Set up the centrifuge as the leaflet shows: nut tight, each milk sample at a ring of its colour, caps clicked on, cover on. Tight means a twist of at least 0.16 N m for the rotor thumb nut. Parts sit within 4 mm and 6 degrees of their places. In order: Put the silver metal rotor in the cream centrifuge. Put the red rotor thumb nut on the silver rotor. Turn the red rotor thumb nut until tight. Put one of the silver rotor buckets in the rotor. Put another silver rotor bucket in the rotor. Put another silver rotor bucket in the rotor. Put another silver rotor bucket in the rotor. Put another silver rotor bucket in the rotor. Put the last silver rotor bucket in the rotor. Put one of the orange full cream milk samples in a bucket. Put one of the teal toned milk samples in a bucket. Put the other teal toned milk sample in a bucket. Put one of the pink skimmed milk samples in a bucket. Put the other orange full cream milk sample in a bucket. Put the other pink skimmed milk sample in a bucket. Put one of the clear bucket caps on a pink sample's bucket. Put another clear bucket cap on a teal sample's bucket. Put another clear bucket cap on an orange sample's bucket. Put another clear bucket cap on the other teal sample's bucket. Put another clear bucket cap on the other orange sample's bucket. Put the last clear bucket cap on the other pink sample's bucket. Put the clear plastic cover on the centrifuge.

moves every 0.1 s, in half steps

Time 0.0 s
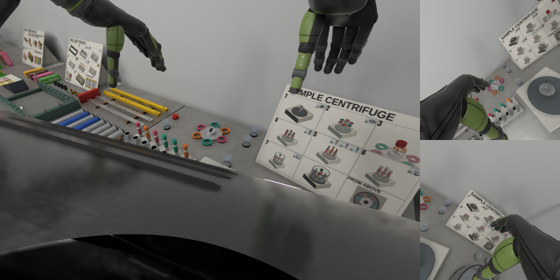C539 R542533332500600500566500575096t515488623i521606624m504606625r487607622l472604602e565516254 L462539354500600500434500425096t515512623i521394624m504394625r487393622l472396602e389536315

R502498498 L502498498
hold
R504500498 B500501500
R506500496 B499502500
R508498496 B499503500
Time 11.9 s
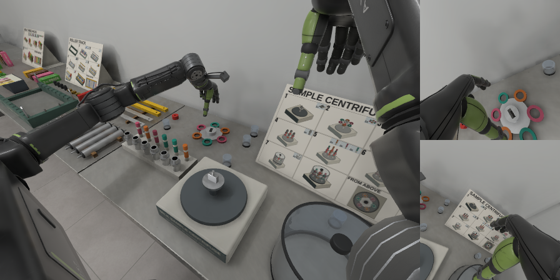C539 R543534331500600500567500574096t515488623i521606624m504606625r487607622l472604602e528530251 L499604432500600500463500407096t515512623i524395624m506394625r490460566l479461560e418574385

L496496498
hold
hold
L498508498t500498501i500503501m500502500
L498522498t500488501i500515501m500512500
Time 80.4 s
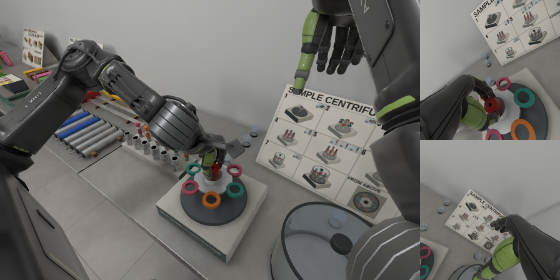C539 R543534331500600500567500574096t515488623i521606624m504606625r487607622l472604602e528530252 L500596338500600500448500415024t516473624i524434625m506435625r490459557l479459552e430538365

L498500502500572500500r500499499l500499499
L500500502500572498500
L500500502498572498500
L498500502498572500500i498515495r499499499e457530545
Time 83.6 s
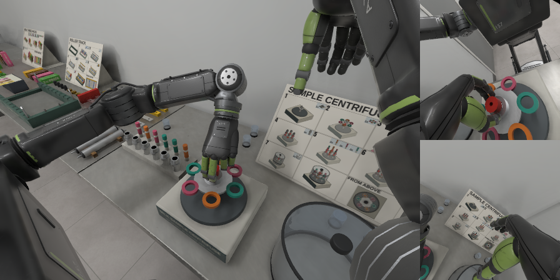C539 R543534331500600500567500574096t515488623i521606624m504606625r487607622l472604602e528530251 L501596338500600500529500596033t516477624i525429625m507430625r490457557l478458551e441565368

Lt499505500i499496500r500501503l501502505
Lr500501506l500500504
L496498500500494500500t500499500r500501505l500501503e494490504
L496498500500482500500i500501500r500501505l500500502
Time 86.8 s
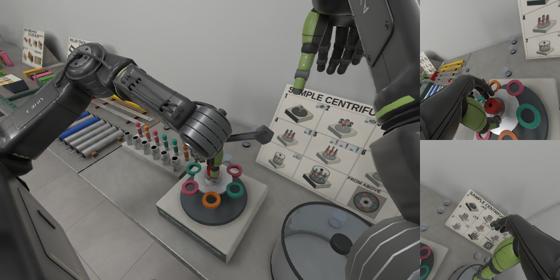C539 R543533331500600500567500574096t515488623i521606624m504606625r487607622l472604602e528530252 L500596338500600500506500400042t516482624i524425625m506424625r490460566l479461560e439538355

hold
Lt500495500i500505500m500505500
Lt500495500i500505500m500506500
Lt500501500i500505500m500505500
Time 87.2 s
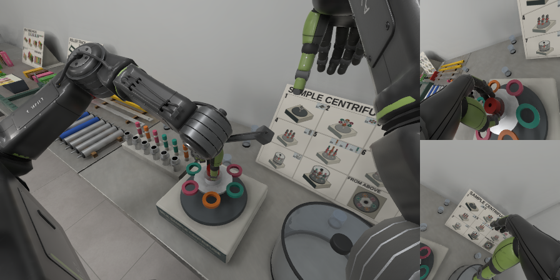C539 R543534331500600500567500574096t515488623i521606624m504606625r487607622l472604602e528530252 L500596338500600500506500400030t515477625i524432625m506432626r490460566l479461560e439538355

Lt500501500i500505500m500506500
Li500505500m500506500
Lt501491498i500503499m500504498
Lt502478494i499508497m499508496r500500497l500500498
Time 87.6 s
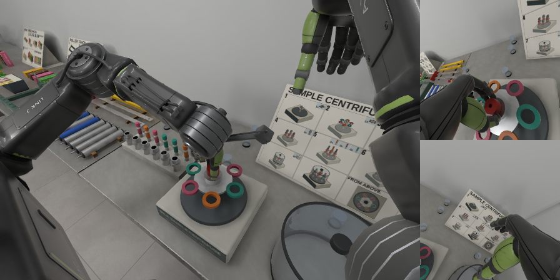C539 R543534331500600500567500574096t515488623i521606624m504606625r487607622l472604602e528530252 L500596338500600500506500400027t515477624i524435625m507435626r490460566l479461560e439538355

Lt503467489i498513495m499513493
Lt502471491i498512496m499512495r500500497l501500497
L496498500t501478494i498510497m500510496r500500497
L496500500500502500500l501500498
L496500500500510500500r500500497l500500498
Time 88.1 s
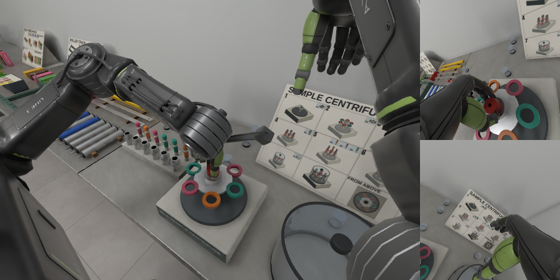C539 R543534331500600500567500574096t515488623i521606624m504606625r487607622l472604602e528530252 L500597338500600500505500400025t515475624i524435625m506435625r490460562l479461556e439538355

L498500500500522500500r500500497l500500498
L498500500500534500500t501475492i499512496m499512495l500500498
L496500500500546500500t502472490i498513496m499513494r500499497l500499498e478508535
L496498502500560500500t502469488i498514495m499514493l500499498
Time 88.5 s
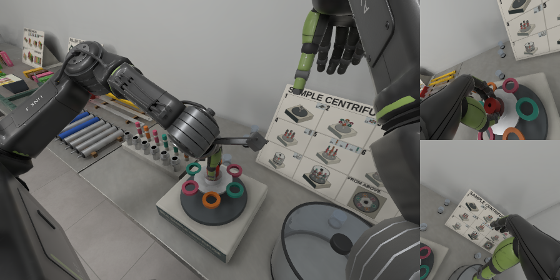C539 R543533331500600500567500574096t515488623i521606624m504606625r487607622l472604602e528530252 L500597338500600500481500402024t516475624i524436625m506435625r490460559l479460553e435538360

L498498502500568500500l500499498
L496498502500572500500m500514494r500499499e459522555
L496498502500572500500t501469489r500499499l500499499
L496498502500572500500
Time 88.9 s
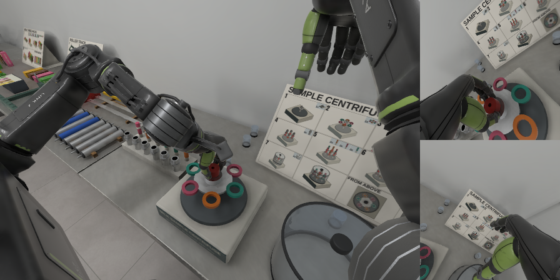C539 R543533331500600500567500574096t515488623i521606624m504606625r487607622l472604602e528530252 L500597338500600500440500420024t516474624i524435625m505435625r490459557l479459552e427542371

L496498502500572498500
L498498502498572498500i498515495r499499499
L498498502498572500500
L498498502500574500500e462534532
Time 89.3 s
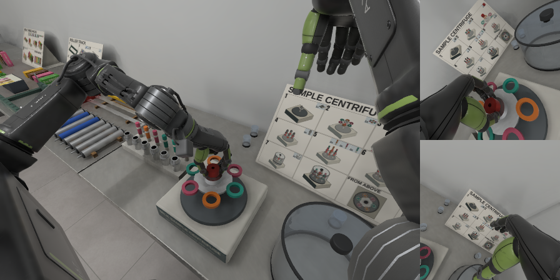C539 R543534331500600500567500574096t515488623i521606624m504606625r487607622l472604602e528530252 L500597338500600500408500461024t516474624i524436625m505435625r490458556l478459551e418549380

L498498502500574500500
L498498502500572498500
L498498502498572498500
L498498502498572500500
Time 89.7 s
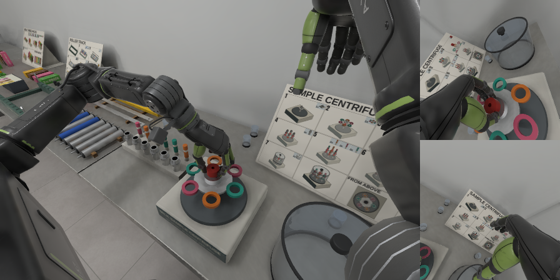C539 R543533331500600500567500574096t515488623i521606624m504606625r487607622l472604602e528530252 L500597338500600500402500521024t516474624i524436625m505435625r490457556l478458551e413557385

L500498502500572500500
L500498502500574500500
L500498502498574500500t500469489
L500498502498572500500e537528486
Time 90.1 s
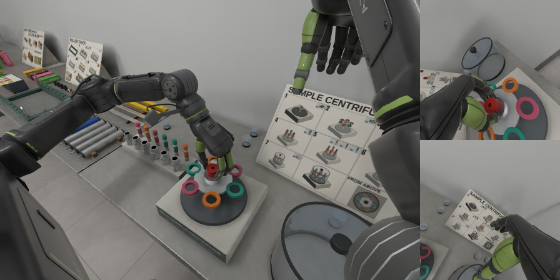C539 R543533331500600500567500574096t515488623i521606624m504606625r487607622l472604602e528530252 L500597338499600500422499563024t516474624i524436625m505435625r490457556l478458551e418566385

L500498502500572498500
L500498502500574500500e548506471
L500498500500574500500
L502498500500572500500
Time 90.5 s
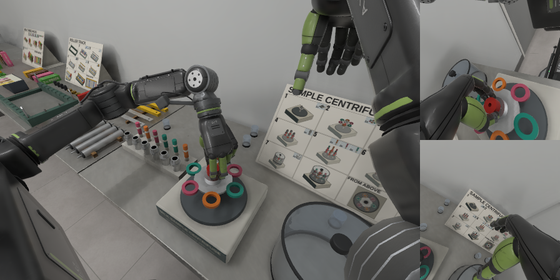C539 R543534331500600500567500574096t515488623i521606624m504606625r487607622l472604602e528531252 L500597338500600500472500596024t516474624i524436625m505435625r490457556l478458551e427569379

L502498500500570500500
L500498500500562500500t499470489e551490457
L500498500500552500500
L500498500500538500500
